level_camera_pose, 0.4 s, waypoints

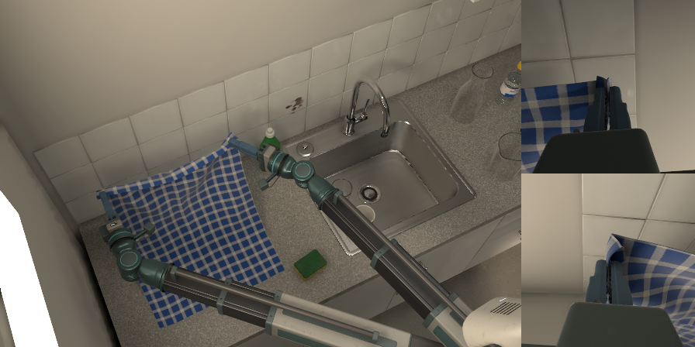R -94 1390 972, -85 9 52, 7 100 -5, 2. L -448 1391 792, -44 9 89, -4 -100 8, 2. Camera 2710, -1 85 53, 100 1 0
R476847493415509552507600495002 L388848448456509589496400508002

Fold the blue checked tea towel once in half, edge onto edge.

R470856507422524558519597486002 L381856462457524587490403521003
